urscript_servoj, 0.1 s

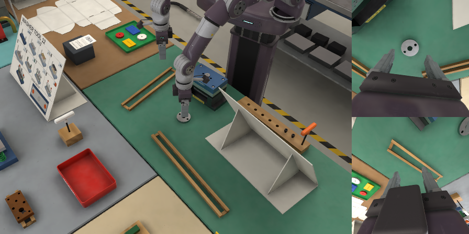R joints 3 15 49 94 1 22 -134, 397 -205 1031, 0 0 -100, 76 65 0, 60. L joints -21 70 12 59 0 39 -30, 534 7 928, -1 0 -100, 78 63 -1, 80. Torso joints 877. Base. Camera 1385 559 1974, -55 -39 -74, -57 82 0
servoj([0.0489, 0.2588, 0.8523, 1.6403, 0.0121, 0.3853, -2.3442]) # right
rq_move(91) # right
servoj([-0.3660, 1.2181, 0.2177, 1.0306, 0.0053, 0.6827, -0.5317]) # left
rq_move(39) # left
set_torso([0.877])
set_base([0.000, 0.000, 0.0000])

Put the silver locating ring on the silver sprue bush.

servoj([0.0492, 0.2592, 0.8524, 1.6402, 0.0128, 0.3859, -2.3451]) # right
servoj([-0.3685, 1.2829, 0.2190, 0.9862, 0.0018, 0.6509, -0.5265]) # left
rq_move(28) # left
